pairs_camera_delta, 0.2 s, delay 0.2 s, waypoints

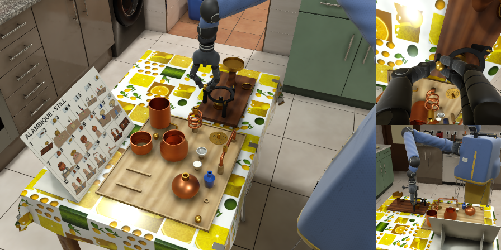R 74 -173 1574, 0 74 67, 99 12 -12, 9, tips 0 -17 176, 15 13 178, -15 15 178. Base. Camera 1046, 0 -74 -67

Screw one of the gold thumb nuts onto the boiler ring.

position x=+0 y=+0 z=+0 rotation rx=+0.0 ry=+0.0 rz=+0.0 grip=-9 thumb thumb_x=+0 thumb_y=+10 thumb_z=-4 index index_x=+0 index_y=-7 index_z=-2 middle middle_x=+0 middle_y=-10 middle_z=-4 | base forward=+1 left=+0 turn_left=+0.0
